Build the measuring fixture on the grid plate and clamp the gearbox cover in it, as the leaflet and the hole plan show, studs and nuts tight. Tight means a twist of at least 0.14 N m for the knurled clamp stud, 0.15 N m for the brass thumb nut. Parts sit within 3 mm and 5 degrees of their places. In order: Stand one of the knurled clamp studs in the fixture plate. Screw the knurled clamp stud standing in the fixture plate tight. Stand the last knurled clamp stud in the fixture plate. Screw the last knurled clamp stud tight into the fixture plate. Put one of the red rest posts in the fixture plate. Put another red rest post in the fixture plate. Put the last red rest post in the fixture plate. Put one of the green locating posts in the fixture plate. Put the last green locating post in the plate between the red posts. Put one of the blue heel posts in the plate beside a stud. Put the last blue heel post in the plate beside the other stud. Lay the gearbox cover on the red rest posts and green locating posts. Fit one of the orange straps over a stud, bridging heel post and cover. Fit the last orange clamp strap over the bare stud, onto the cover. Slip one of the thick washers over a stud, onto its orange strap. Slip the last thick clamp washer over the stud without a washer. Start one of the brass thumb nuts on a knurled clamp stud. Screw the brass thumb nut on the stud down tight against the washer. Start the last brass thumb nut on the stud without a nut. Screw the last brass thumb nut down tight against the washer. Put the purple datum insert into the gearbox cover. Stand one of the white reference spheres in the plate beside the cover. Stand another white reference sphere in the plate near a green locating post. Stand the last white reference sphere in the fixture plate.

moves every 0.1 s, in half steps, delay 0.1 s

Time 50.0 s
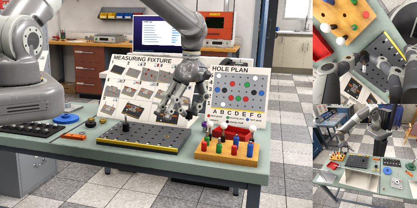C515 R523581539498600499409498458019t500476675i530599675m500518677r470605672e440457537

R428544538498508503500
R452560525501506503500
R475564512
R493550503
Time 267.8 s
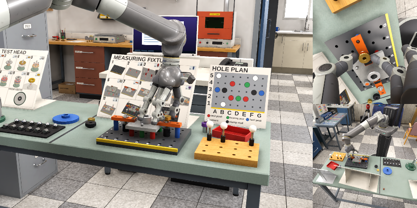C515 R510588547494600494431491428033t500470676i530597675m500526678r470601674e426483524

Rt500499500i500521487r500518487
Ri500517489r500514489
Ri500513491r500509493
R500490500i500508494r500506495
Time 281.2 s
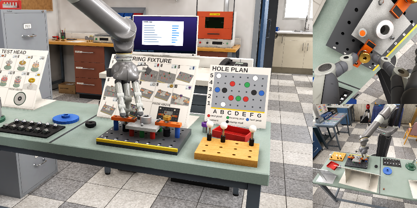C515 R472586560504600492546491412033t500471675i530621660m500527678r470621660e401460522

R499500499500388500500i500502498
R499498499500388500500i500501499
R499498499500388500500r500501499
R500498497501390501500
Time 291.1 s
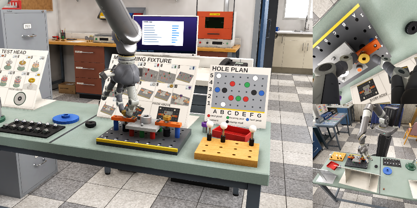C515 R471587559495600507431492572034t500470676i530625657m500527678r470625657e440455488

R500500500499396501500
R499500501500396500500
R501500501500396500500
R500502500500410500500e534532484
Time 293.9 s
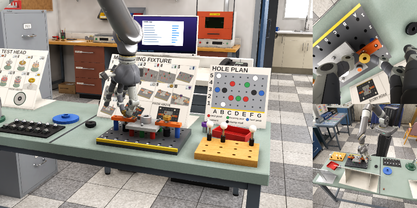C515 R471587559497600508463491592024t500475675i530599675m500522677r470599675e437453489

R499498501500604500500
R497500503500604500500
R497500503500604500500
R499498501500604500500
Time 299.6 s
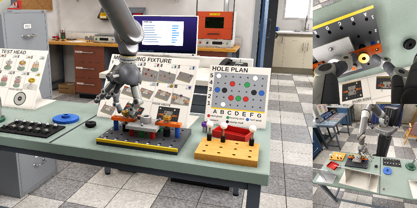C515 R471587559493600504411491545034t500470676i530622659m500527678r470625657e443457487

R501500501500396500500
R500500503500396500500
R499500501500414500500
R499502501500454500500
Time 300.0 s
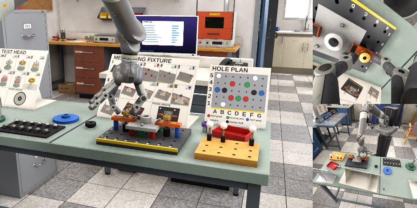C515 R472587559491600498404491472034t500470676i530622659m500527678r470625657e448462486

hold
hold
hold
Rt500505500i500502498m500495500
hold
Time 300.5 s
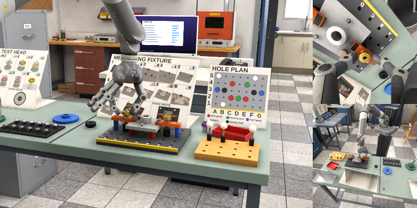C515 R472587559492600498406491467034t500470676i530622659m500527678r470625657e448462486

Rt500505500m500495500
Rt500502500m500495500
Rt500505499i500502498m500493498r500498502
Rt500510496i500499501m500485494r500493506
Rt500516494i500495504m500477490
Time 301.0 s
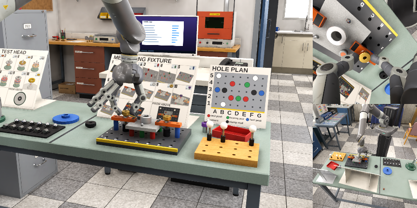C515 R472587559492600498406491467026t500474676i530621661m500523678r470624657e448462486

Ri500492506r500493506
R500498500500510500500t500516495i500492506m500477491r500492506
R501498499500532500500i500492506r500492506
R500498497500558500500i500492505r500492506
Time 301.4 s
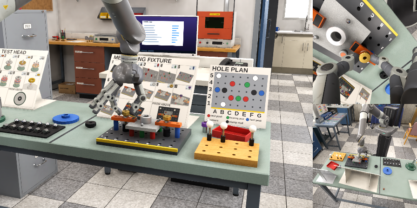C515 R472587559492600498404491473023t500475676i530613667m500522678r470615665e447462486

R500498497500582500500i500494504r500492505
R499498499500598500500
R497498497499604501500i500496502r500497502
R497498497500606500500i500497502r500496502
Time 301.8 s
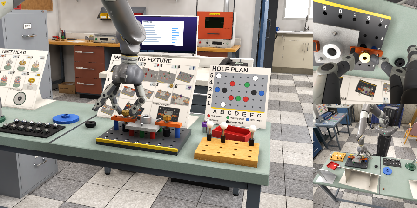C515 R472587559492600503407492537023t500475676i530606671m500522678r470605671e443458487

R496498498500606500500
R496498498501604501500i500497501r500497501
R497498500501604501500i500499500r500497502
R497498500500602500500r500496502
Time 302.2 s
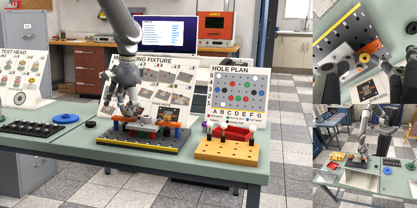C515 R472587559497600508463491592023t500475676i530602674m500522678r470602673e436453490

R496498501500604500500i500497501
R496498501500604500500
R496498501500604500500i500495502r500498500
R496498504500604500500i500495502r500498501
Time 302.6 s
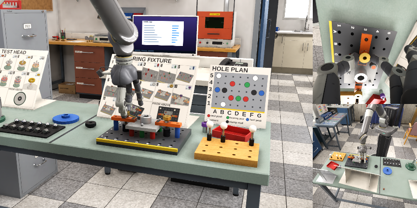C515 R472587559503600508540492591023t500475676i530599674m500522678r470598675e426450498

R496498504500604500500
R497498506500608500500r500498501
R498498504499608499500
R498498504500608497500
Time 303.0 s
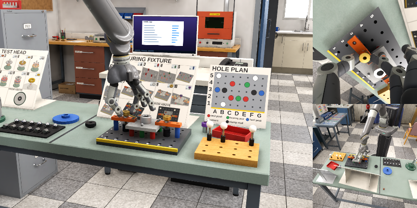C515 R471587559507600503594492533023t500475676i530595676m500522678r470596676e416451507

R498500504500610497500
R498500504500610500500
R500500503500608500500
R501500504499608499500
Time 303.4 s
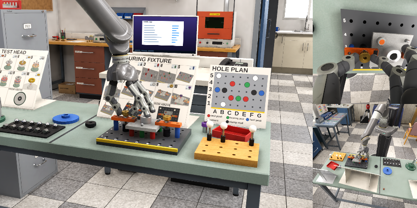C515 R471587559507600496587492452023t500475676i530595676m500522678r470595676e408455515

R501500504499610499500
R503500503499610499500
R503500500500608500500
R503500500500608500500
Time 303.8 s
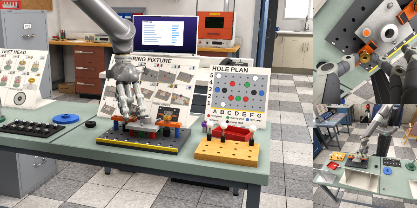C515 R472587560502600491522491403023t500476676i530595676m500522678r470595676e402462523

R503500500499610499500
R501500499499608499500
R501500499500608500500
R502500496500608500500
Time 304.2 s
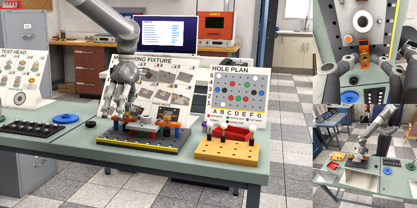C515 R472587559495600493443491418023t500475676i530595676m500522678r470595676e399468528

R500500497500576500500
R500500497500530500500
hold
hold
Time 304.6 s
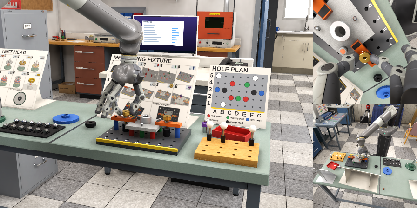C515 R472588559493600496413492452023t500475676i530595676m500522678r470595676e397470530

Rt500510497m500485495
R500500497499496501500t500502499m500496499
Rt500499500m500501500
R500500497500492500500t500498500m500502500
R499500499500472500500t500497500m500503500
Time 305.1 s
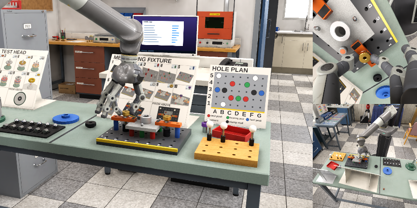C515 R472587559492600496414491450027t500474676i530595676m500523678r470595676e397470530

R499500499500448500500m500503500
R499500501500422500500t500498500
R499500501500402500500
R499500501500394500500i500507497r500507497
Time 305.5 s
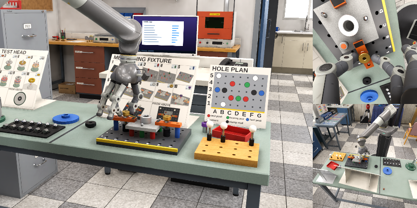C515 R472588559495600493446491416032t500471676i530595676m500526678r470595676e400466527

R499500499500392500500i500518490r500517491
R501498499500392500500i500520488r500517490
R500498500500392500500i500518488r500516490
R499498499500392500500i500513490r500513490
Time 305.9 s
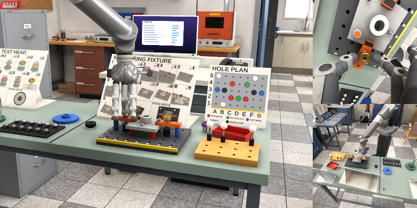C515 R472588559502600491526491404033t500470676i530612667m500527678r470610668e403460521

R499498499500392500500i500510493r500511491
R499500499500394500500i500506495r500505496
R499500499500394500500r500507494
R500500500501392501500i500501499r500505496
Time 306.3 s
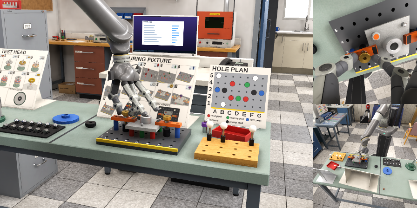C515 R471588560508600495589491454033t500470676i530623658m500527678r470620661e408454514

R501500499501394501500i500501499r500503497
R501498499500394500500
R501498499500394500500
R501498499501392501500
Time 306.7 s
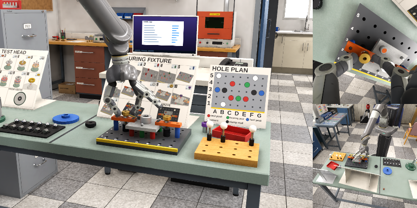C515 R471587560509600503593491535033t500470676i530624657m500527678r470624658e417450505

R500500497501392501500
R501500499500396500500
R501500499500398500500
R501500499499398501500
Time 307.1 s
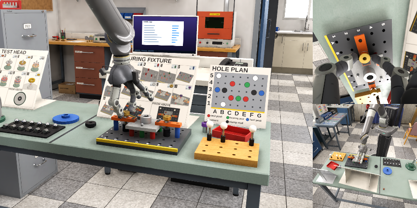C515 R471587560504600508538491592033t500470676i530624657m500527678r470624657e428450496

R503500497500398503500
R501502499501398501500
R501500501500398500500
R500500500500398500500
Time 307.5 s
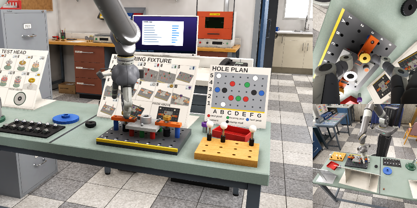C515 R471587559497600508461491592033t500470676i530624657m500527678r470624657e438454489

R501500501500398500500
R501502501500398500500
R500500503499398501500
R499500501499398501500
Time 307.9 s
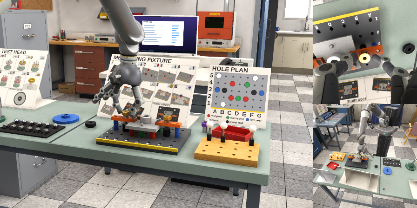C515 R471587559492600503407491536033t500470676i530624657m500527678r470624657e445459486

R499500501500398500500
R500500500500418500500
R499500501500460500500
hold
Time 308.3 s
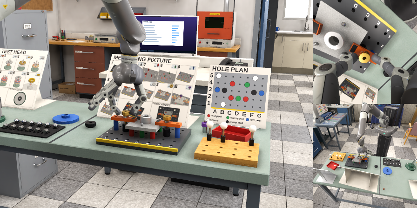C515 R472587559492600497405491471033t500470676i530624657m500527678r470624657e448462486

hold
hold
Rt500506500m500495500
hold
Rt500506500m500495500
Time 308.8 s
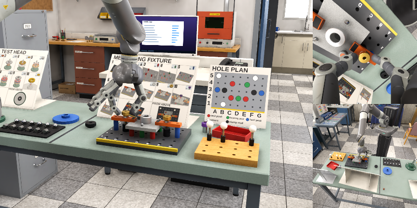C515 R471587559492600497405491471029t500472676i530624657m500525678r470624657e448462486

Rt500500499m500498500
Rt500508497i500498502m500489496r500498502
Rt500516494i500494505m500477491r500493506
Rt500524491i500493506m500468485
Rt500523491i500492506m500470486r500492506
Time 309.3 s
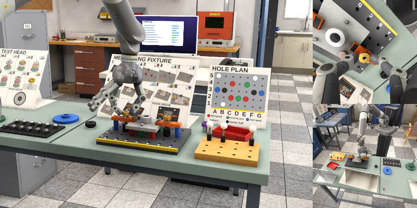C515 R471587559492600497405491471024t500474676i530621660m500521678r470621660e448462486

R500500500500510500500i500492506m500470486r500492506
R500500497500534500500i500492506r500492506
R500498497500562500500i500492505m500469486r500492505
R499498499500586500500i500492505r500492505
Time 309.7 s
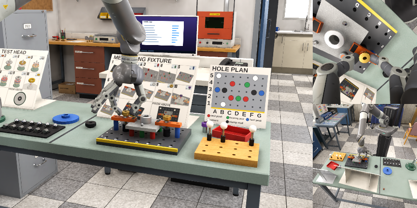C515 R472588559491600499401491489023t500475676i530612667m500521678r470612667e447461486

R497500497500598500500i500492505r500492505
R497500497500602500500i500492505r500492505
R497500497500604500500i500492504r500492504
R497500497500604500500i500492504r500495502
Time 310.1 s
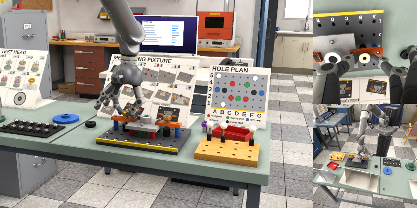C515 R471588559493600505419492559023t500475676i530602673m500521678r470602673e441456488

R497500497500604500500
R497500500500604500500i500496502r500496501
R497500500500604500500
R497498500500604500500
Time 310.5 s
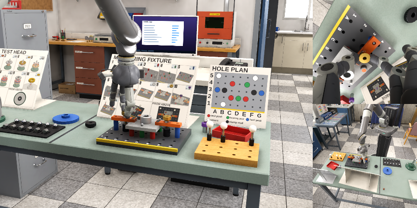C515 R471588559499600508486492599023t500475676i530596676m500521678r470596675e433452492

R497498500500604500500
R496498501500602500500
R496498501501604499500
R497498503500606500500
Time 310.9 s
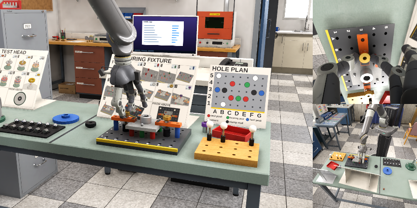C515 R471588559505600507560492579023t500475676i530595676m500522678r470594676e423450500

R497498503500608500500
R497498503499608499500
R500498503499608499500
R500498503500608500500
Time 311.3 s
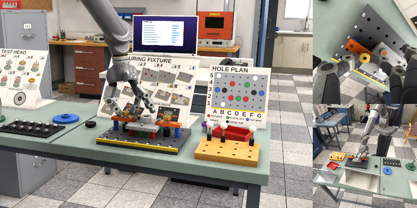C515 R471588559508600501599492510023t500475676i530595676m500522678r470594676e413452509

R500498503501610499500
R500498503499610499500
R500498503499608499500
R501498501500608500500
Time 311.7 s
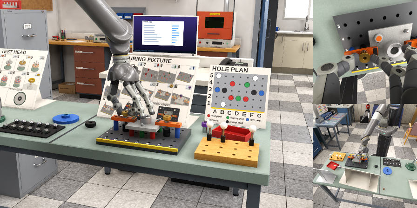C515 R472588560506600494574491433023t500475676i530595676m500522678r470594676e406457518

R501498501500608500500
R501500501499608499500
R501500501499608499500
R500498500500594500500
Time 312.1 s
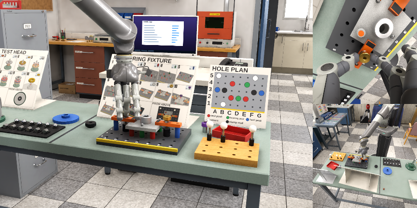C515 R472588559500600491500491400023t500475676i530595676m500522678r470594676e401464525

R500498500500576500500
R500500500500558500500
R500500500500544500500
R501498499500538500500
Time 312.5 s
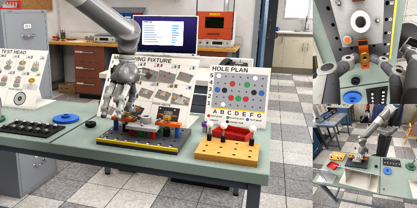C515 R472588559495600493449491415023t500475676i530595676m500522678r470594676e399467527

R501498499500536500500
R501498499499528499500
R499498499500520500500
R499498499500514500500
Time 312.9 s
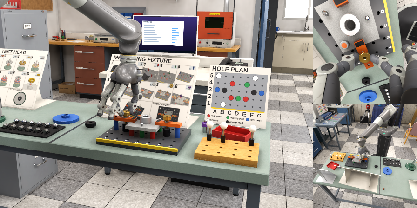C515 R472588559494600494430491429023t500475676i530595676m500522678r470594676e398469528

R500498500500512500500
R500498500500514500500
R499500499500496500500
hold
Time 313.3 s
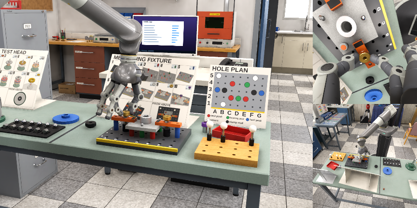C515 R472588559493600494425491434023t500475676i530595676m500521678r470594676e398469529

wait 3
Rt500513496m500480493
Rt500502499m500496499
Rt500499500m500501500
Rt500498500m500502500
R500500500t500497500m500503500
Rt500496500i500505497m500505500r500506498
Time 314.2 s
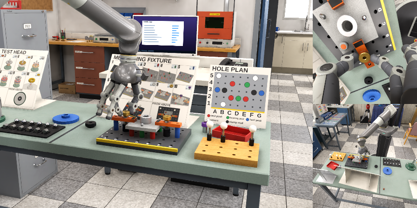C515 R471588559493600494428491431029t500472676i530595676m500524678r470594676e398469529

Rt500496500i500516491r500518491
Rt500498500i500517491r500520489
Ri500516490r500518488
Ri500514490r500514490
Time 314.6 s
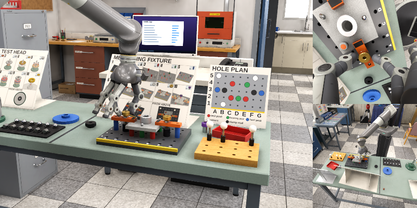C515 R471588559493600494428491431036t500469676i530612667m500528678r470614666e398469529

R500496500i500512491r500510492
R500488500i500509493
R499476501r500503497
R498458504
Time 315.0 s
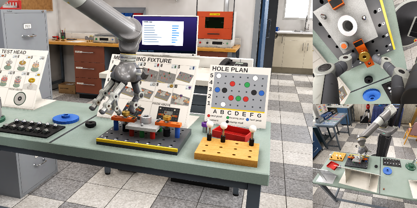C515 R471585559494600494428491431036t500469676i530624658m500528678r470623658e398467528

R493448513500492500500i500501498
R479446531501470499500
R468456547501452499500i500503497
R462478556501444499500i500503497
